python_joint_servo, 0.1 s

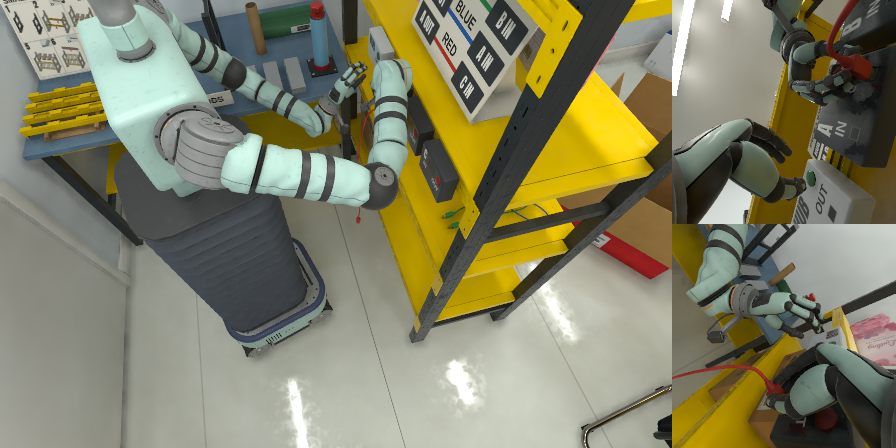R joints 56 40 -53 92 91 -67 -10, 507 -57 1071, 21 -3 -98, 20 98 1, 11, tips 13 28 104, 17 51 106, 4 51 105. L joints 32 15 -62 67 38 97 -95, 516 65 1092, 97 13 22, 18 26 -95, 30, tips 13 -18 104, 18 -61 105, 3 -61 105. Torso joints 408. Base. Camera 30 -728 1829, 21 46 -86, 87 -48 -5
right.servo_j([0.984, 0.694, -0.927, 1.611, 1.590, -1.166, -0.167])
right.gripper.move(0.011)
right.move_thumb(0.013, 0.028, 0.104)
right.move_index(0.017, 0.051, 0.106)
right.move_middle(0.004, 0.051, 0.105)
left.servo_j([0.551, 0.269, -1.078, 1.163, 0.658, 1.686, -1.666])
left.gripper.move(0.030)
left.move_thumb(0.013, -0.018, 0.104)
left.move_index(0.018, -0.061, 0.105)
left.move_middle(0.003, -0.061, 0.105)
torso.move(0.408)
base.move(0.000, 0.000, 0.000)

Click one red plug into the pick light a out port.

right.servo_j([0.987, 0.691, -0.925, 1.597, 1.598, -1.167, -0.179])
right.gripper.move(0.000)
right.move_thumb(0.013, 0.042, 0.100)
right.move_index(0.017, 0.043, 0.102)
right.move_middle(0.004, 0.045, 0.103)
left.servo_j([0.551, 0.269, -1.078, 1.162, 0.658, 1.686, -1.665])
